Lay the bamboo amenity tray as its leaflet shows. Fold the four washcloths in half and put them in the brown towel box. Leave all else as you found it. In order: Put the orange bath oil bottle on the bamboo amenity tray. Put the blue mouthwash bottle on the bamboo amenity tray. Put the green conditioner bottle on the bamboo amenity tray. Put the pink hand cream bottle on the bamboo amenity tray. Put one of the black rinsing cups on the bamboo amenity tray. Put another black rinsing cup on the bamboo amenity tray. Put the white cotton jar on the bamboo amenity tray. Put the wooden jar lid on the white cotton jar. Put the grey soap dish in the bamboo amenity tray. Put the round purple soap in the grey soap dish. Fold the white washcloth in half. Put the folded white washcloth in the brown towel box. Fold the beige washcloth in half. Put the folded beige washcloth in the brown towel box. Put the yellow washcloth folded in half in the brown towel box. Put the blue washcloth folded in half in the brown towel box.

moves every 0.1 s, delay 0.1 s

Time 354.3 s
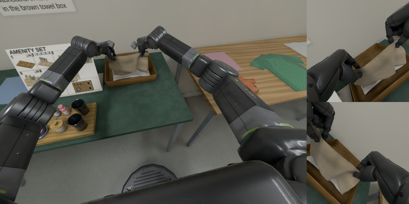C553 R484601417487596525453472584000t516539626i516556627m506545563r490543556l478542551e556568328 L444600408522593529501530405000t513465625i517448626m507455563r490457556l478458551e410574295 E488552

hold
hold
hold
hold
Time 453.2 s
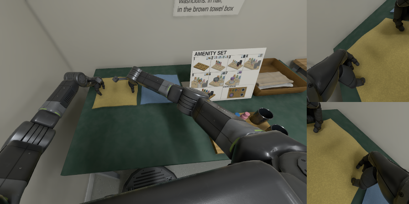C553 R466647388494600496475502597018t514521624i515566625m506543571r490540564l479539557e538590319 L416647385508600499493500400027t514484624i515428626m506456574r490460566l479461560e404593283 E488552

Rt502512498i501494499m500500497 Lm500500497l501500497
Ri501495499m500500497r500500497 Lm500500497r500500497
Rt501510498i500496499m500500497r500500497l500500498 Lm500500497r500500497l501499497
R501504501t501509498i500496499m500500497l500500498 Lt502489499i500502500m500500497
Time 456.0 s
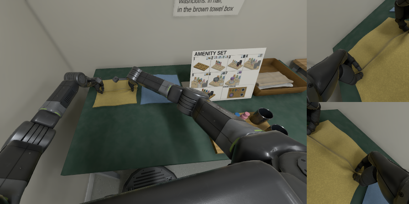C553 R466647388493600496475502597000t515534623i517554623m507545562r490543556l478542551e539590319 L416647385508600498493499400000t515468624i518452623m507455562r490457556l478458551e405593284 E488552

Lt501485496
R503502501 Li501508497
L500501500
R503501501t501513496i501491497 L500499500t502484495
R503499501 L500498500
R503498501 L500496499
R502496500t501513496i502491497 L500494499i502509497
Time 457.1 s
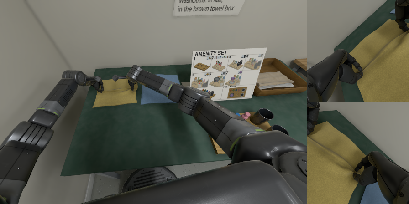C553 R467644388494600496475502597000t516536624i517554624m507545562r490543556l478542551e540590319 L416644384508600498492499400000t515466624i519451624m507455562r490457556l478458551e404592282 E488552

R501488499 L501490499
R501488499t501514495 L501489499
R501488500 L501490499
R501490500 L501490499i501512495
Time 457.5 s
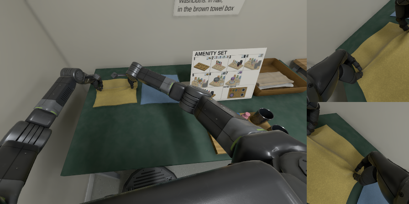C553 R467640388494600496475502597000t515536624i516554624m507545562r490543556l478542551e541588320 L416641384508600498492499400000t515465624i519450624m507455562r490457556l478458551e403591282 E488552

R501491499 L501490499
R501492498 L501490499i500512495
R501492499 L501491499
R502492500 L501492499
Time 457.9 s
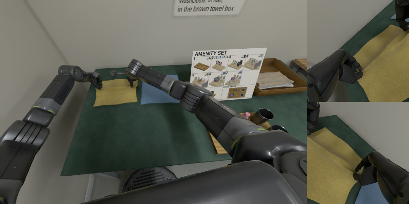C553 R467636388494600496475502597000t515536624i516554624m507545562r490543556l478542551e541587320 L416637384508600498492499400000t514465624i517450624m507455562r490457556l478458551e402590282 E488552

R502494500 L500494500
hold
R501498499
hold
hold
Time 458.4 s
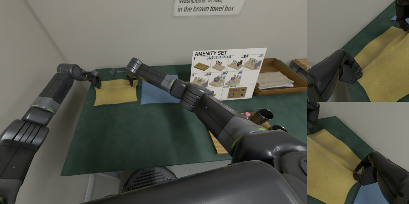C553 R467635388494600496475502597000t515536624i516554624m507545562r490543556l478542551e541587321 L416636384508600498492499400000t514465624i517450624m507455562r490457556l478458551e402590283 E488552

R502496499 L501496499
R502494499 L501493499
R501491499 L501490498
R501490499 L501489497
R501488499501500500500 L501487498501500500500
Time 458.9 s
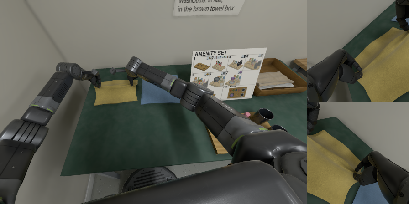C553 R467633388494600496475502597000t515536624i516554624m507545562r490543556l478542551e542586321 L416634384508600498493499400000t514465624i517450624m507455562r490457556l478458551e401589283 E488552

R501487500 L500486499
R501486500501500500500 L500485499501500500500
R501484499501500500500 L500484498501500500500
R502482499502500500500 L501482498501500500500
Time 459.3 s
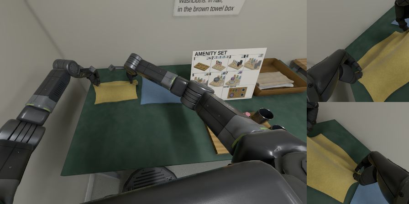C553 R467628388494600497475501597000t515536624i516554624m507545562r490543556l478542551e542584322 L416629384508600499493500400000t514465624i517450624m507455562r490457556l478458551e399588282 E488552

R502480499 L502481498502500500500
R502480498502500501500e505492504 L502480498502500500500
R503481498502500501500 L502480498502500500500
R503482498502500500500i502488495 L502479498502500500500
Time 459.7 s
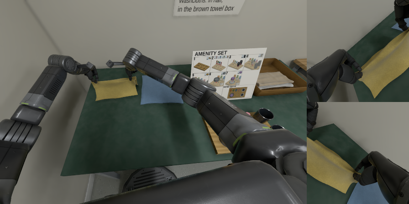C553 R467622388493600499475499597000t515536624i516554624m507545562r490543556l478542551e544582323 L416622384508600502493502400000t514465624i517450624m507455562r490457556l478458551e398586282 E488552

R503482498502500500500 L502480498503500500500
R503482498503500501500 L502482498503500500500
R503482497503500501500 L502483497503500500500
R503483497503500501500 L503484496503500500500
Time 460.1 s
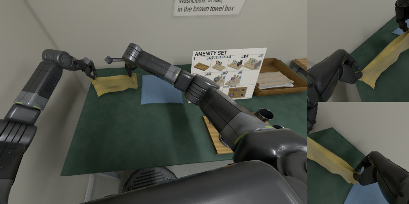C553 R468615387493600503475495597000t515536624i516554624m507545562r490543556l478542551e546580324 L416615383508600505493506400000t514465624i517450624m507455562r490457556l478458551e396585281 E488552

R503485496503500501500 L502485496503500500500
R503487496503500501500 L502487496
R503488496 L502487496502500500500
R503489496502500500500 L503488496503500500500
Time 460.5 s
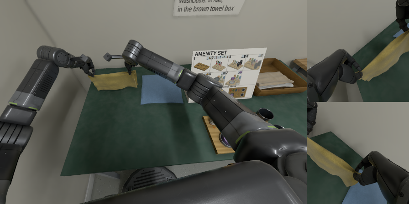C553 R468609386491599507475491596000t515536624i516554624m507545562r490543556l478542551e548579325 L417609382508599509493510401000t514465624i517450624m507455562r490457556l478458551e394584280 E488552

R503489496503500500500 L503489497503500500500
R503490496503500501500 L502490497502500500500
R502492497 L502491497502500500500t503485495
R502495497
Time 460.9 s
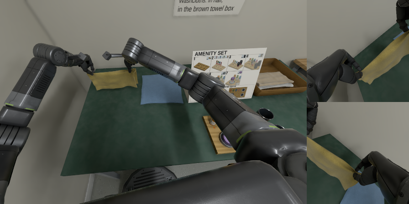C553 R469605385491599511475487596000t515536624i516554624m507545562r490543556l478542551e550579325 L417605382509599512493513401000t514465624i517450624m507455562r490457556l478458551e393584279 E488552

R501497498
hold
hold
hold
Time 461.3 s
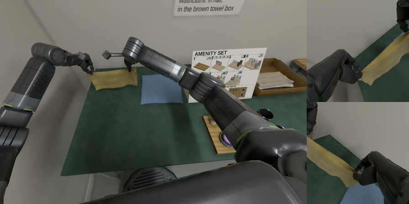C553 R469604385491599511476487596000t515536624i516554624m507545562r490543556l478542551e550579325 L417604381509599514493514401000t514465624i517450624m507455562r490457556l478458551e393584278 E488552

R501499499501500500500
hold
hold
hold
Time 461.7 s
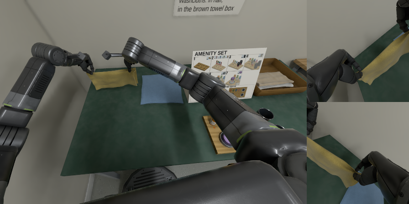C553 R469604385491599512476487596000t515536624i516554624m507545562r490543556l478542551e550579325 L417604381509599514493514401000t514465624i517450624m507455562r490457556l478458551e393584278 E488552

hold
hold
hold
hold
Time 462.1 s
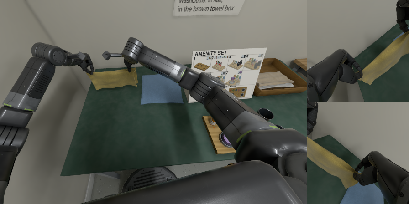C553 R469604385491599512475486596000t515536624i516554624m507545562r490543556l478542551e550579325 L417604381509599514493514401000t514465624i517450624m507455562r490457556l478458551e393584278 E488552

hold
hold
hold
hold
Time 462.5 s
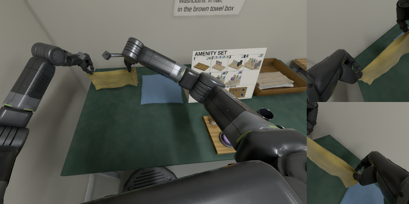C553 R469604385491599512476486596000t515536624i516554624m507545562r490543556l478542551e550579325 L417604381509599514493514401000t514465624i517450624m507455562r490457556l478458551e393584278 E488552

R502498499 L502498499e498497500
R504497497 L504496496501500500500
R506496495501499501500 L506495493
R509494493502499501500 L508494490502499500500
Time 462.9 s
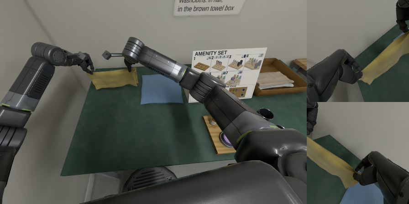C553 R469604384491599512475486596000t515537624i516554624m507545562r490543556l478542551e550579325 L418604381509599514493515401000t514465624i517450624m507455562r490457556l478458551e392584278 E488552

R511493491e514499500 L510493489502499500500
R513491489502499501500 L512492488502499500500
R515491488503499501500 L514491487502499500500
R517491487503498501500 L517490484503499500500
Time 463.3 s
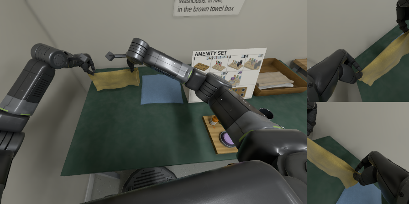C553 R473601381489598515474483595000t515537623i516555624m507545562r490543556l478542551e556579325 L422602377509598517494518402000t514465624i517450624m507455562r490457556l478458551e390585275 E488552

R519489485503498501500 L519489482504499500500
R520488484503498501500 L519489480504498500500
R519488483503498501500 L519488480503498500500
R519487483503498501500 L518488480503498500500
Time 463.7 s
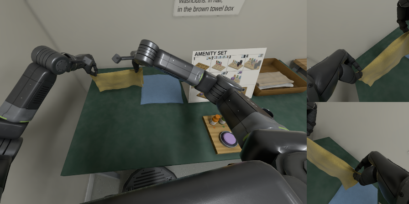C553 R480597376487597519472478593000t515537623i516555624m507545562r490543556l478542551e565580324 L429597370508597523497523403000t513465624i517450624m507455562r490457556l478458551e389587272 E488552

R518487482503498501500 L518489481503498500500t503485495
R518487482504498501500 L518489480504498500500
R518489483504498501500e521497496 L517489480504499500500
R518490484503499501500 L516489480503499500500
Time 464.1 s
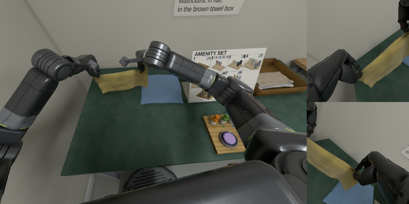C553 R487593369485596524470473591000t515537623i516555624m507545562r490543556l478542551e573581322 L436593363508596528499528404000t513465624i517450624m507455562r490457556l478458551e388589270 E488552

R517490485503499501500 L516488481503499500500
R517489486503498501500 L515488483503498500500
R517489487503498500500 L515489484503498500500
R515490487502499500500 L514490484502499500500
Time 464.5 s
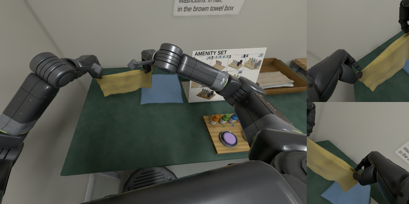C553 R494588364483595528468468589000t515537623i516555624m507545562r490543556l478542551e581580320 L442588356507594533502533405000t513465624i517450624m507455562r490457556l478458551e388590270 E488552

R512491488502499501500 L512491485502499500500
R511492489502499501500 L510492486502499500500
R510493491502499500500 L509493488502499500500
R509493492502499500500 L509493489502499500500
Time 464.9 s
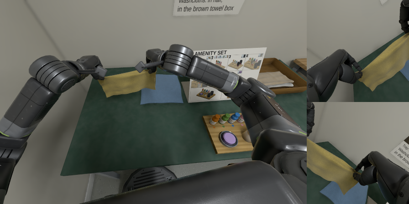C553 R498585359482594530467465588000t515537623i516555624m507545562r490543556l478542551e587579318 L447585350507593536503536407000t513465624i517450624m507455562r490457556l478458551e389591271 E488552

R508494493 L508493490
R507494493501499501500 L507494491501500500500
R506495494 L506495493501500500500
R504496496501499500500
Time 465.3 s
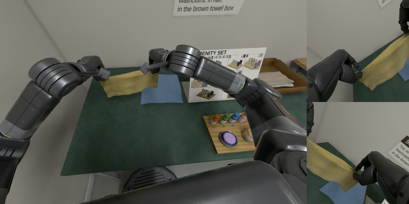C553 R501583357481593532466463587000t515537623i516555624m507545562r490543556l478542551e590579316 L450583347507592538504537407000t513465624i517450624m507455562r490457556l478458551e391591272 E488552

L501498498
hold
R500499499
L500499498
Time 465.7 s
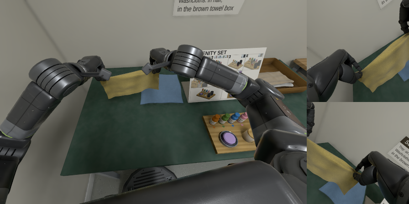C553 R502583357481593532466463586000t515537623i516555624m507545562r490543556l478542551e592578316 L450583347507592538504538407000t513465624i517450624m507455562r490457556l478458551e391591273 E488552

hold
hold
hold
hold
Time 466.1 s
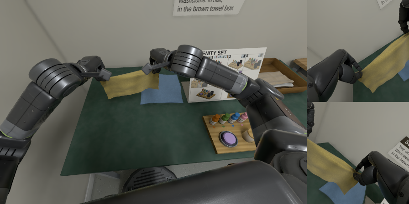C553 R502583357481593532466463586000t515537623i516555624m507545562r490543556l478542551e592578316 L450583346507592538504538407000t513465624i517450624m507455562r490457556l478458551e391591273 E488552

hold
hold
hold
hold
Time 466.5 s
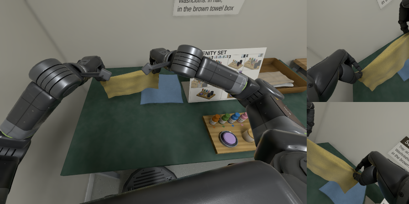C553 R502583357481593532466463586000t515537623i516555624m507545562r490543556l478542551e592578316 L450583346507592538504538407000t513465624i517450624m507455562r490457556l478458551e391591273 E488552

hold
hold
hold
R499499498 L500499499
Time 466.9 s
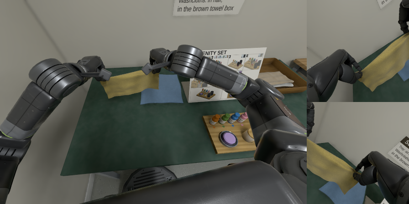C553 R502583357481593532466463586000t515537623i516555624m507545562r490543556l478542551e592578316 L450583346507592538504538407000t513465624i517450624m507455562r490457556l478458551e391591273 E488552

L501499499
hold
hold
hold
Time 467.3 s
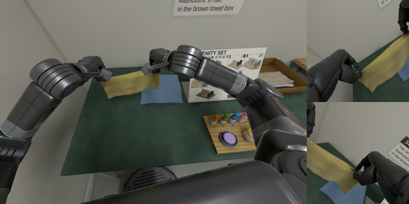C553 R501583356481593532466463586000t515537623i516555624m507545562r490543556l478542551e591578316 L451583347507592538504538407000t513465624i517450624m507455562r490457556l478458551e391591273 E488552

hold
hold
hold
L499499499
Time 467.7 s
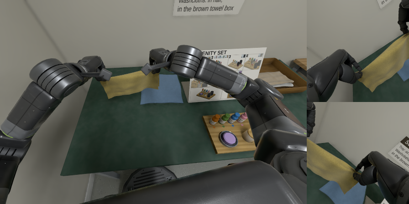C553 R501583356481593532466463586000t515537623i516555624m507545562r490543556l478542551e591578316 L451583347507592538504538407000t513465624i517450624m507455562r490457556l478458551e391591273 E488552

hold
hold
hold
hold
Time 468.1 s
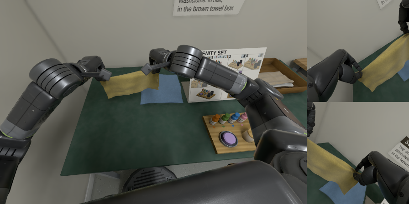C553 R501583356481593532466463586000t515537623i516555624m507545562r490543556l478542551e591578316 L450583347507592538504538407000t513465624i517450624m507455562r490457556l478458551e391591273 E488552

B500499500
B500495499
B499490499
B499485499
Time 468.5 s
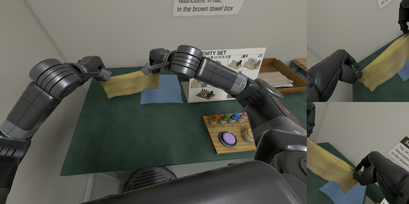C553 R502583356481593532466463586000t515537623i516555624m507545562r490543556l478542551e592578316 L451583347507592538504538407000t513465624i517450624m507455562r490457556l478458551e392591273 E488552

B499480498
B498475497
R502499500 B498471497
B498466497
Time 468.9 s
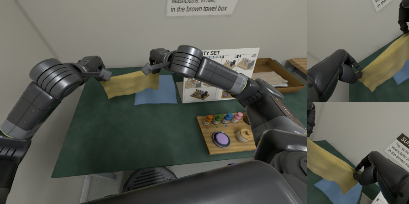C553 R502583356481593532466463586000t515537623i516555624m507545562r490543556l478542551e590578316 L451583347507592538504538407000t513465624i517450624m507455562r490457556l478458551e390591273 E488552

B497462496
L502499499 B496458495
B497454495
B497451495
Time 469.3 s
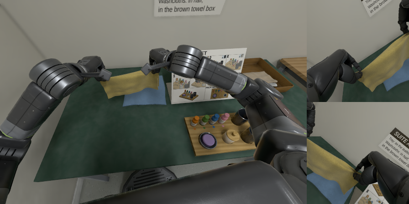C553 R501583356481593532466463586000t515537623i516555624m507545562r490543556l478542551e589578316 L451583346507592538504538407000t513465624i517450624m507455562r490457556l478458551e389591272 E488552

B496447494
B496444494
B496441494
B495439493
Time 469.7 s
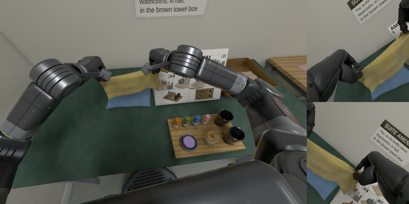C553 R501583356481593532466463586000t515537623i516555624m507545562r490543556l478542551e588578316 L451583346507592538504538407000t513464624i517450624m507455562r490457556l478458551e388591272 E488552

B495436493
B495434493
B495434493
B495431492
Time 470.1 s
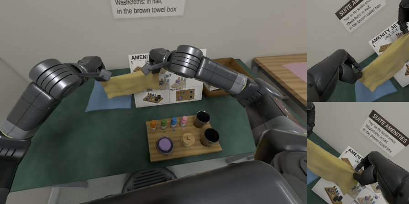C553 R501583356481593532466463586000t515537623i516555624m507545562r490543556l478542551e587578316 L451583346507592538504538407000t513465624i517450624m507455562r490457556l478458551e387591272 E488552

B495430493
B495430493
B495431493
B495430492
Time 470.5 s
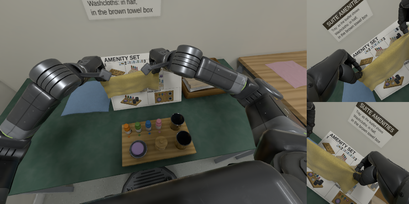C553 R501583356481593532466463586000t515537623i516555624m507545562r490543556l478542551e587578316 L450583346507592538504538407000t513465624i517450624m507455562r490457556l478458551e387591272 E488552

B495431492
B495432493
B495434493
B495436493
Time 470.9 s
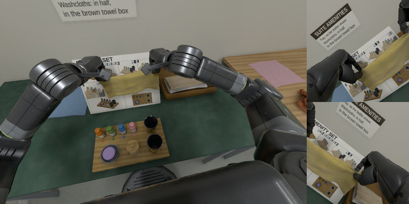C553 R501583356481593532466463586000t515537623i516555624m507545562r490543556l478542551e587578316 L450583346507592538504538407000t514465624i517450624m507455562r490457556l478458551e387591272 E488552

B495436493
B495438494
B496441494
B496444494
